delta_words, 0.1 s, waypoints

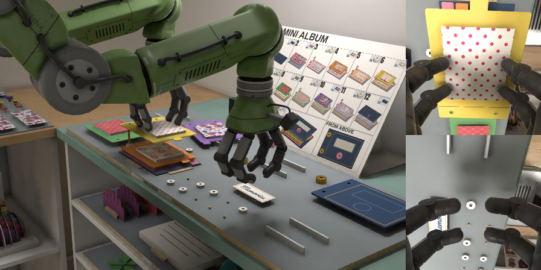R 86 389 917, 0 100 0, -74 0 -68, 23, tips 18 -20 131, 18 20 131, -18 19 130, -18 -19 130. L -93 375 1207, -1 100 0, -82 -1 -58, 56, tips 18 38 147, 18 -35 146, -18 -35 147, -18 40 147. Base. Camera 1277, 0 32 95, 100 -1 0

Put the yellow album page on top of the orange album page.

R right 0t500498499i500501500m500500500r500501500 L left 2 down 1 away 3 tipaway 0 close 15t500499500i500507499m500508499r500489499 B500500500
